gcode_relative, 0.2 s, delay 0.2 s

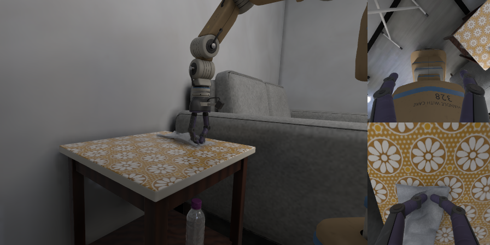R 270 -560 516, 0 0 -100, 76 66 0, 5, tips 0 -11 146, 0 11 146. L 284 -10 919, 0 0 -100, 0 -100 0, 126, tips 0 75 146, 0 -74 147. Camera 386 98 650, -9 -99 -11, -100 9 3

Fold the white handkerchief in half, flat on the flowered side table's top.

T1 G91 G1 X-11.4 Y9.6 Z-0.7 A0.0 B-0.1 C2.0 S7.5
